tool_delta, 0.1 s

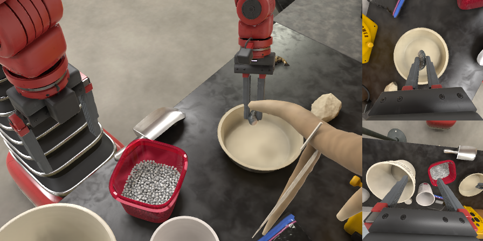R -167 453 319, 0 100 0, 67 0 74, 80. L 159 642 538, 5 89 -46, -95 19 26, 16. Camera 732, 0 78 63, 100 0 0

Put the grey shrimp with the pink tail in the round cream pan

R500500500 L495501513500500500498
